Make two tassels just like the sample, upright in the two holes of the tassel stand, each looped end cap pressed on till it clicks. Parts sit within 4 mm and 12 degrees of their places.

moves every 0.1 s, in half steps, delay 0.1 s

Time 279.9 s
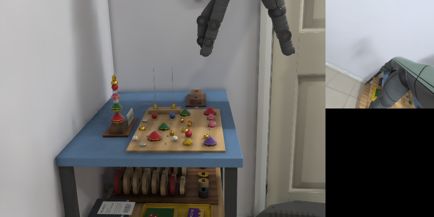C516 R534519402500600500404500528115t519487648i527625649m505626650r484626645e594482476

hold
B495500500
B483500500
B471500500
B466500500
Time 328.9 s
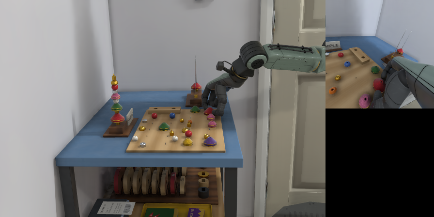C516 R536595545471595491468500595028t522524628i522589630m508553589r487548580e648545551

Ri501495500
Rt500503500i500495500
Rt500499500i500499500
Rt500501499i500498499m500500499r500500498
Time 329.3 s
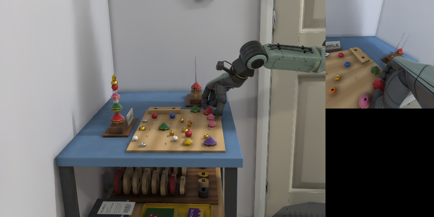C516 R536595545471595491468500595022t522527629i523584631m508553589r487548580e648545551

Rt500503499i500497499m500500496r500500496
hold
Rt500505499i501496499m500500496r500500496
R500498502i501495499m500500496r500500497
R500492502t500504499i501496499m500500496r500500497
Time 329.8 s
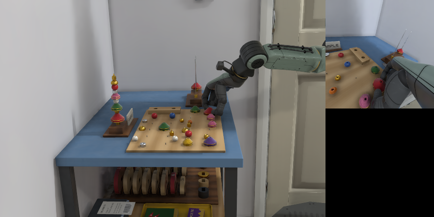C516 R536595545471595491468500595022t522527629i523584630m508553585r487549576e648545551

R500480500t500503499i500497499m500500496r500501497
R500468498t500502499
R499462498m500500499
R498464500m500500501r500500501
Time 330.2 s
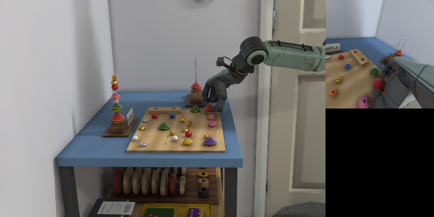C516 R536591545471595490468500595022t522528629i522584631m508553580r487549572e648545551

R500474500
R500488500
hold
R500500500
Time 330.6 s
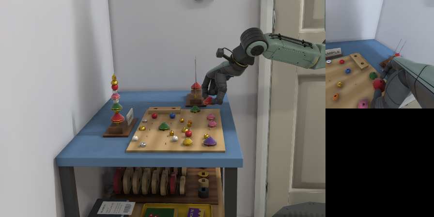C516 R536585545471595490468500595022t522528629i522584631m508553581r487549572e647545551

hold
R500494506
R499484518
R499466535500502500500
R497448551500504500500
